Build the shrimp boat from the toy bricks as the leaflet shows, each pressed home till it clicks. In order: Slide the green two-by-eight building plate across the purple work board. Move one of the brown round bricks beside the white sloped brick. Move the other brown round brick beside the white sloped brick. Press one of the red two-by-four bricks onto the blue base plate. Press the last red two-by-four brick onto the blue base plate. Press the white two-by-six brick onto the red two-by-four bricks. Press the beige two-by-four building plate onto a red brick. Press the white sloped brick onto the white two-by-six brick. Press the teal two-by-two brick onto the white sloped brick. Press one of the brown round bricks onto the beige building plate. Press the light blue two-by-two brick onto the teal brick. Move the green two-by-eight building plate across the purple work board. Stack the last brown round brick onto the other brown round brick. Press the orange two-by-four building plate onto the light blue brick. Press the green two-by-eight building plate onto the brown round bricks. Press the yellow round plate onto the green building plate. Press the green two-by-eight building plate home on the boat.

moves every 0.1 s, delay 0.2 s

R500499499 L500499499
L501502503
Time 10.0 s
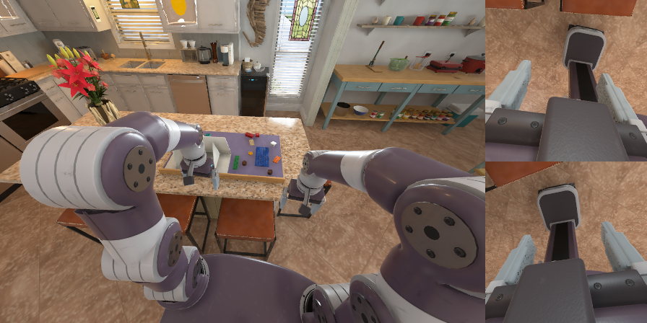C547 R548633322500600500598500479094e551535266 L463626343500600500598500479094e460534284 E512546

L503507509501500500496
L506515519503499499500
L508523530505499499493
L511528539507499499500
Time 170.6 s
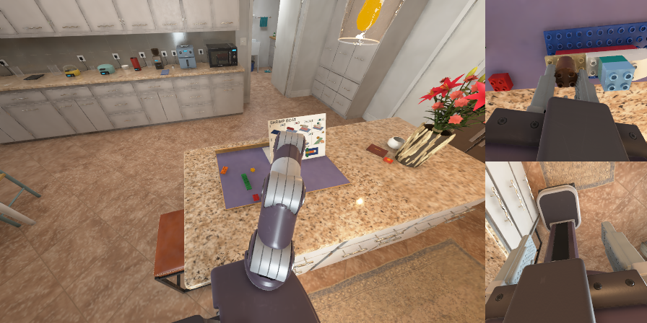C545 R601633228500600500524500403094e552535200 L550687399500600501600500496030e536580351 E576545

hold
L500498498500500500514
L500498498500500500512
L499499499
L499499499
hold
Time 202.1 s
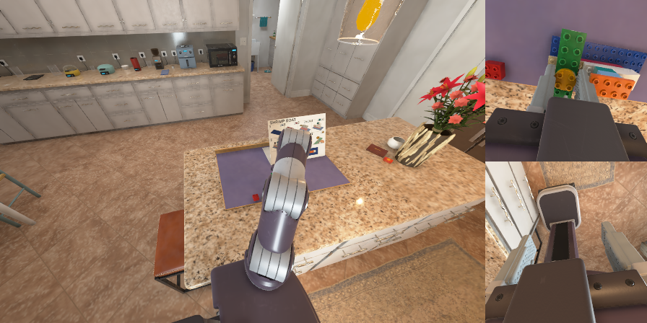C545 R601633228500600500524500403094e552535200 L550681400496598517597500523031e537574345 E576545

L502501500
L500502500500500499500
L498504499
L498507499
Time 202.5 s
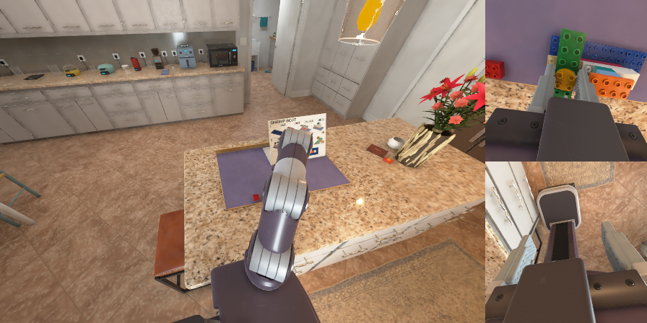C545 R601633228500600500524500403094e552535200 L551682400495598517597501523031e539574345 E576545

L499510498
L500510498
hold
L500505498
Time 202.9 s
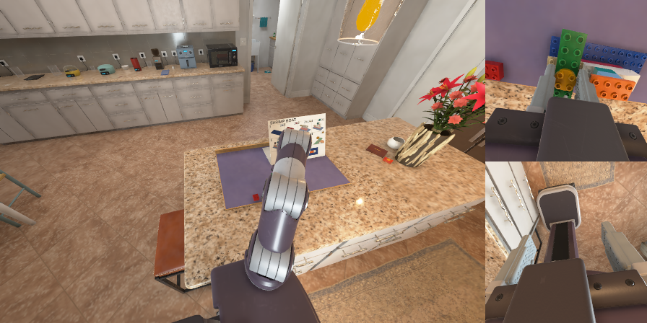C545 R601633228500600500524500403094e552535201 L550682401496598517597500523031e538575346 E576545

L500503498
hold
hold
hold
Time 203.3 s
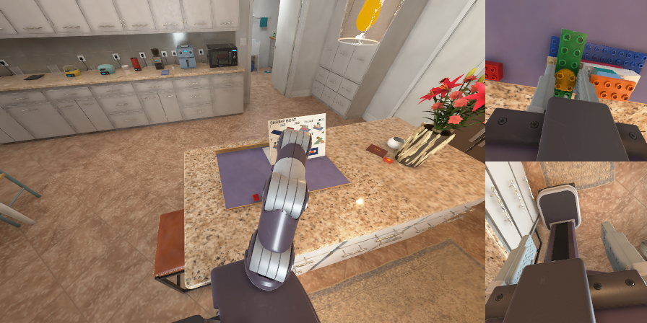C545 R601633228500600500524500403094e552535201 L551683400496598517597500523031e538575346 E576545

L500505498
L500507498
L500510498
L500511498
hold
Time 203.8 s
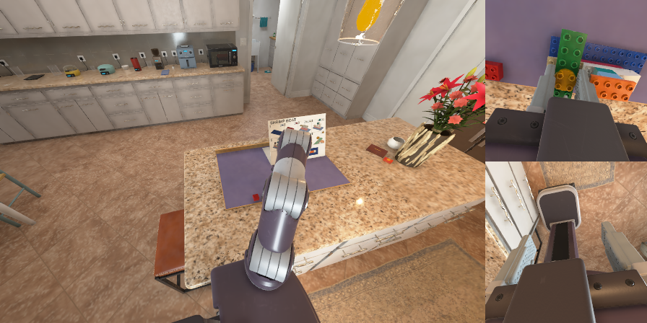C545 R601633228500600500524500403094e552535201 L551683401496598517597500523031e538575346 E576545

L500510499
L499506498
L499502498
L499501498
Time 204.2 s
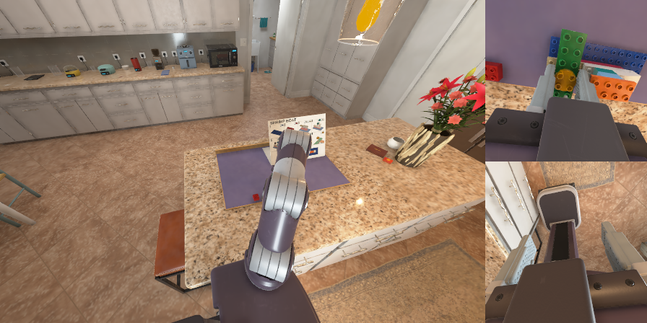C545 R601633228500600500524500403094e553535201 L551683401497598518597499523031e538575347 E576545

hold
hold
L500499499500500500500
hold
hold
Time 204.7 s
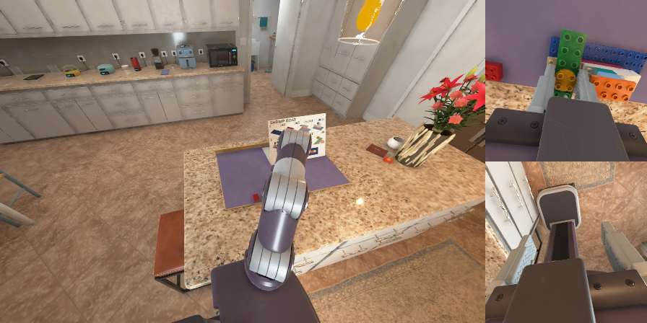C545 R601633228500600500524500403094e552535200 L550683400496598517597499523031e538575345 E576545

hold
L499499499500500500514
L499499499500500500505
hold
L499494498
L499488497500501500500
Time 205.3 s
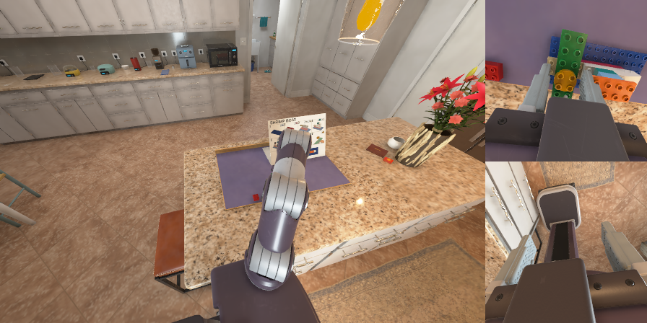C545 R601633228500600500524500403094e552535200 L550683400496598517597500523036e538575345 E576545

L499477497
L498466498499500500510
L496459492497500500500
L495457483495500499520
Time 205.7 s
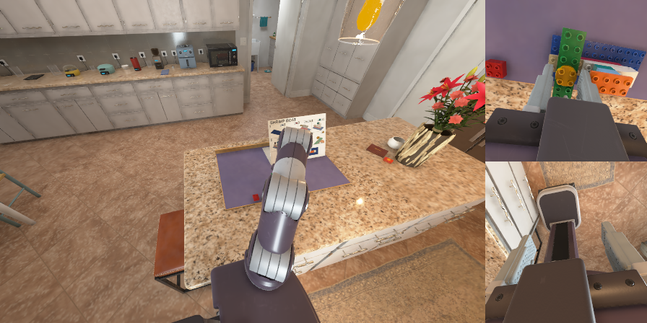C545 R601633227500600500524500403094e552535200 L550678399496598517598500522036e537571343 E576545

L493463471493500498500
L491473461491500498509
L490483458491500499500
L490490459493500499504
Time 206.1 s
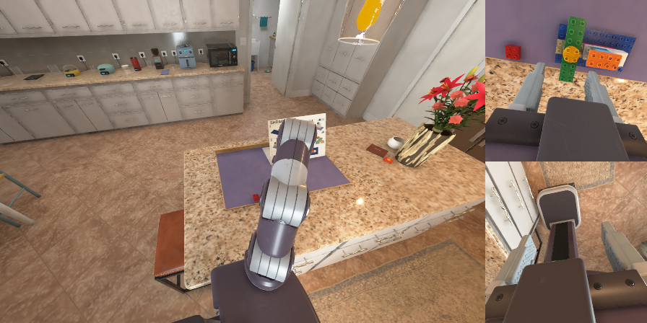C545 R601633227500600500524500403094e552535200 L548662393498599512598499522057e533560335 E576545

L491495467495499499500
L493498476496499499500
L496500486
hold
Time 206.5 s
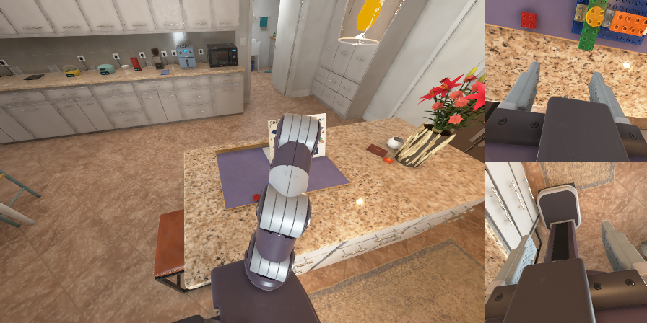C545 R601633228500600500524500403094e552535200 L545657379500600503598500522070e530553327 E576545

hold
hold
hold
L499499498
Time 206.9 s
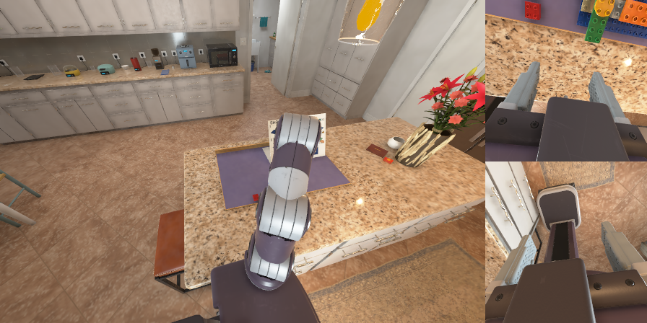C545 R601633228500600500524500403094e552535200 L544657374500600500597500523070e529552325 E576545

hold
hold
hold
hold
hold
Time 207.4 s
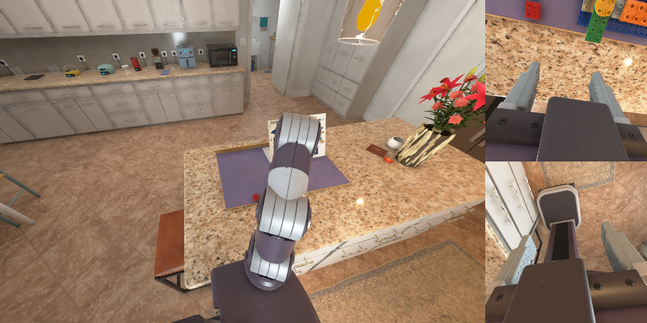C545 R601633228500600500524500403094e552535200 L544657374500600500597500523070e529552325 E576545

hold
hold
hold
hold
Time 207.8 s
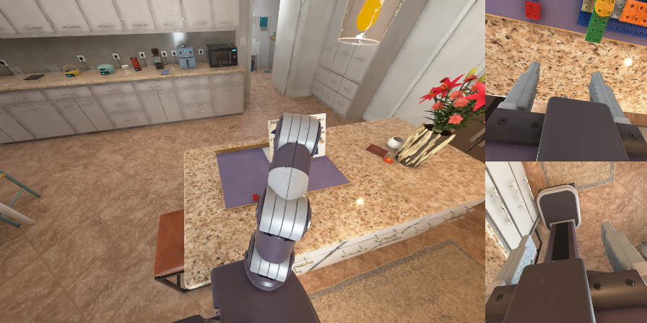C545 R601633228500600500524500403094e552535200 L544657374500600500597500523070e529552325 E576545

hold
hold
hold
hold
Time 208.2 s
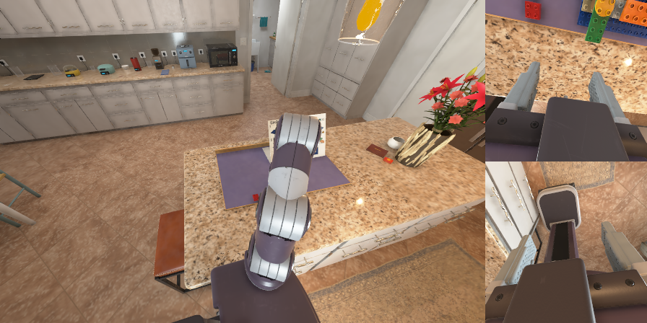C545 R601633228500600500524500403094e552535200 L544657374500600500597500523070e529552325 E576545

done
